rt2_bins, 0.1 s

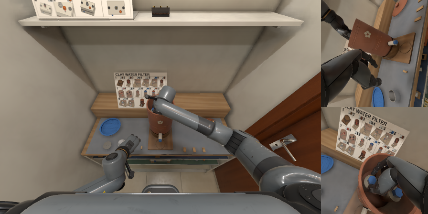R 570 38 330, -15 28 -95, 99 -2 -16, 18, tips 17 23 124, 26 70 125, 6 44 75, -13 40 66. L 365 165 253, 34 30 -89, -81 58 -12, 20, tips 17 -21 124, 26 -72 125, 6 -44 74, -13 -40 66. Base. Head 0 50. Camera 127 0 876, 64 0 -77, 0 -100 0

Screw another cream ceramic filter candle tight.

0 128 128 128 128 128 141 211 128 128 128 128 128 128 128 128 128 128 128 128 128 128 128 128 128 128 201 128 128 128 128 128 128 128 128 128 128 128 128 128 128 128 128 128
